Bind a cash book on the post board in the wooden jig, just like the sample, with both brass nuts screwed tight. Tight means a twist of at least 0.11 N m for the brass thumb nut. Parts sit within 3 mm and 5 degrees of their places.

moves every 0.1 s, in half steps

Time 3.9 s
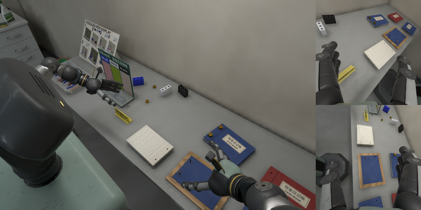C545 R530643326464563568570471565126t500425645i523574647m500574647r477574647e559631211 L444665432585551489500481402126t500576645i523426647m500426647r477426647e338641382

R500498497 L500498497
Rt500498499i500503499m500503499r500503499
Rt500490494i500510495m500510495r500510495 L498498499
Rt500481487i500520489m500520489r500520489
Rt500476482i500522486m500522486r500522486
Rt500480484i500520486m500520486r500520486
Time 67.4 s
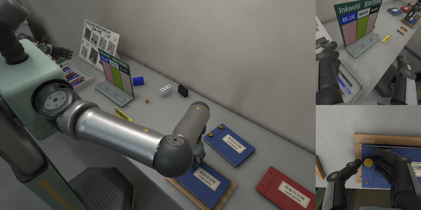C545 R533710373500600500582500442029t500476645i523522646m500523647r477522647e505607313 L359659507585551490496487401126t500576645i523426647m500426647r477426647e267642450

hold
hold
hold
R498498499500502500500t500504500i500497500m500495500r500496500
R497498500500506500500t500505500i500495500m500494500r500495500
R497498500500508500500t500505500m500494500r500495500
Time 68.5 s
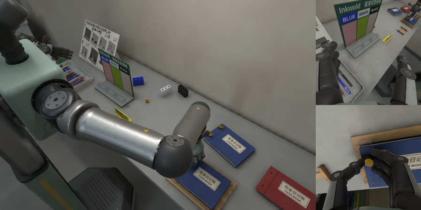C545 R532710373500600500559500419017t500484644i523513644m500518647r477512645e505607313 L359659507585551490496487401126t500576645i523426647m500426647r477426647e267642450

R498498499498614499500t500516493m500488496r500494498
R498498499500616500500i500497499m500486496
R497498497500616500500t500514494i500497500m500483495r500497499
R497496497498616499500t500513495r500498500e500500497
R497498497498618499500t500511495i500499500r500499500
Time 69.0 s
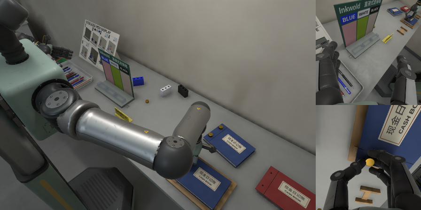C545 R533710373500600500455500411016t500486643i523508643m500519647r477507643e505608313 L359659507585552490496487401126t500576645i523426647m500426647r477426647e267642450

R496498499500616500500t500510496m500485495r500501500
R496498499500616500500t500508497i500502501m500488496r500502501
R494498500500616500500t500507498m500489497r500503502e502498501 Le498500499
R493498502500618500500i500503501m500488496
R495498503500616500500t500506498m500489497r500502501
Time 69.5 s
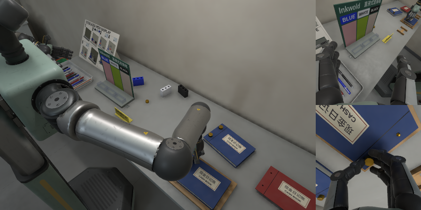C545 R533710373500600500400500499016t500484645i523510644m500518647r477509645e505608312 L359659507585552490496487401126t500576645i523426647m500426647r477426647e267642450

R495498503500618500500t500506498i500503501m500491497r500502500
R496498505500616500500t500505498m500493498
R496498505500616500500m500493498
R497498503500618500500e503498503
R497498503500614500500t500509497m500493497
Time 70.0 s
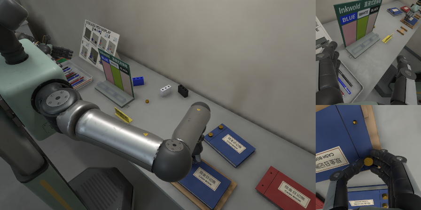C545 R532710373500600500453500588017t500482645i523512645m500517647r477511645e504609312 L359659507585552490496487401126t500576645i523426647m500426647r477426647e267642450

R497498503500618500500t500510496i500499500m500492497
R497500503500618500500t500511496r500499500
R497498503500618500500m500493498
R496498505500614500500
R498498506500618500500e503498503
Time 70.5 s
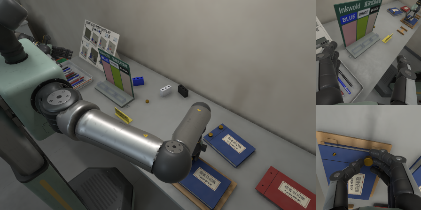C545 R532710373500600500557501582017t500482645i523511645m500517647r477510645e504610312 L359659507585552490496487401126t500576645i523426647m500426647r477426647e267641450

R499498504500618497500
R499498504500618497500t500509497
R499498502500618500500r500501500
R500498503500608500500t500507497i500501500
R500498503501568498500
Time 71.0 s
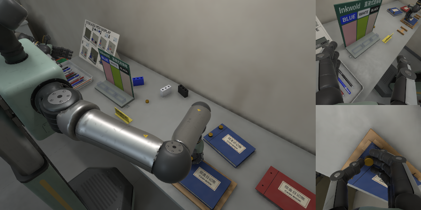C545 R532710373500600499600500493017t500483645i523511645m500517647r477511645e504611312 L359659507585551490496487401126t500576645i523426647m500426647r477426647e267641450

R500498503501524498500t500506498
hold
Rt500508497
Rt500506498m500494498
R500498503500496500500t500502499m500498499
R502498501500486500500t500499500m500501500
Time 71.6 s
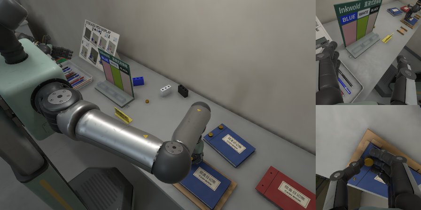C545 R532710373500600500600500490018t500482645i523512645m500518647r477511645e504611312 L359659507585551490496487401126t500576645i523426647m500426647r477426647e267641450

R502496501501446498500i500501500r500501500e502492501 Le499500502
R499496502501404498500t500499500i500502500m500501500r500502500
R499494502502386501500i500502500m500501500
R498496499502384501500t500498499i500504500m500503500r500504500
R500496497500382500500t500495500i500507501m500504500r500508501
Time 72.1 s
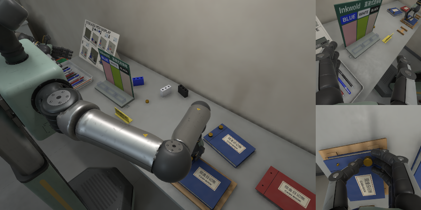C545 R532709374500600500569500573023t500479645i523515645m500520647r477514645e504610312 L359659507585551490496487401126t500576645i523426647m500426647r477426647e266641450

R498498499500382500500t500494499i500507501r500508501e502494501
R497498500500380500500t500496500i500506501r500506501
R497498500500384500500t500499500r500504501
R498500499500380500500
R498500499502380501500e503494500
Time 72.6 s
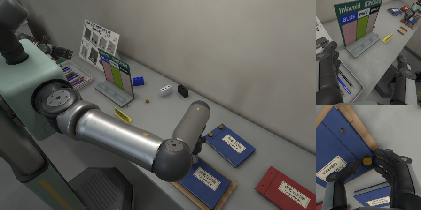C545 R532709374500600500465500594030t500475645i523522646m500523647r477522646e504610312 L359659507585551490496487401126t500576645i523426647m500426647r477426647e266641450

R498498499502384501500
R498498499500382500500
R497500497500380500500
R498498499500384500500
R498498499500382500500e503492500
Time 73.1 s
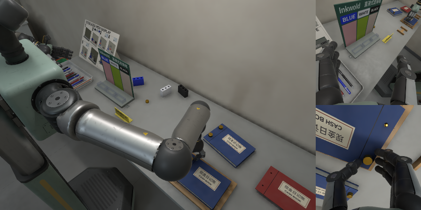C545 R532709373500600500401500511030t500476645i523522646m500523647r477522646e505609312 L359659507585551490496487401126t500576645i523426647m500426647r477426647e266642450

R498498499502382501500
R500498500502382501500
R500500497501382498500
R498498499501380498500e498496499
R498498499500382500500
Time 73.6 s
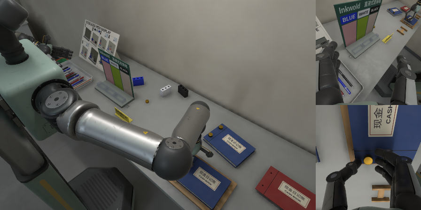C545 R532709373500600500445500416030t500476645i523522646m500523647r477522646e505608312 L359659507585551490496487401126t500576645i523426647m500426647r477426647e266641450

R500498500500384500500
R500500497502380501500e499494502
R498500499502380501500
R500500500501380498500
R498502499500384500500
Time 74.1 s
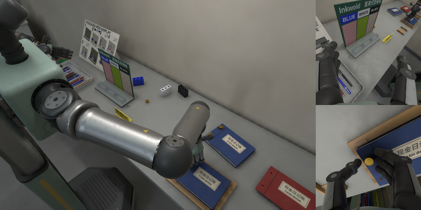C545 R532710373500600500551500414030t500476645i523522646m500523647r477522646e505607313 L359659507585551490496487401126t500576645i523426647m500426647r477426647e266641450

R498502499500390500500
R498502499502430501500e500492503
Le502506501
hold
hold
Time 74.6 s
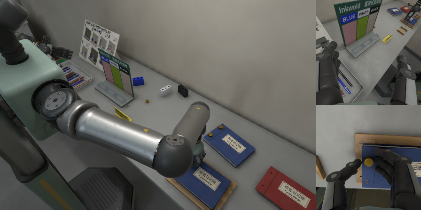C545 R532710373500600500582500442029t500476645i523522646m500523647r477522646e505607313 L359659507585551490496487401126t500576645i523426647m500426647r477426647e267642450

hold
R498498499
Rt500503500i500497500m500495499r500497500
R500498497500504500500t500504500i500496500m500494499r500495500
R500498497500506500500t500504500
R497500497500506500500t500504500i500496500m500495500r500495500
R497500497500506500500t500504500i500496500m500499500
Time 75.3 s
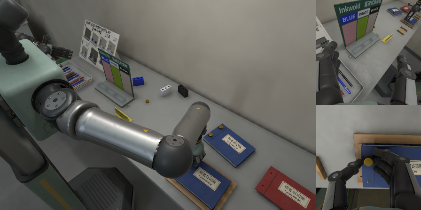C545 R532710373500600500579500439021t500479645i523518646m500518647r477517646e505607313 L359659507585551490496487401126t500576645i523426647m500426647r477426647e267642450

R498498499500508500500t500504500m500501500
R498498499498532499500t500505498m500497499r500498499
R498498499498576499500t500513494i500495498m500491497r500494497
R498498499500606500500t500519491i500492497m500488496r500491496
R500498497500614500500t500517492e497498500
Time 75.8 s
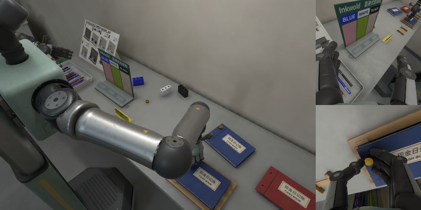C545 R532710373500600500541500409016t500484643i523512645m500518647r477510644e505608312 L359659507585551490496487401126t500576645i523426647m500426647r477426647e267642450

R500498497498618499500t500516493i500495498m500486495
R498498499498620499500t500514494r500498500
R497498497498618499500t500513495i500499500
R498498496500618500500t500512496r500500501
R497498497500616500500t500511496i500501501m500486496
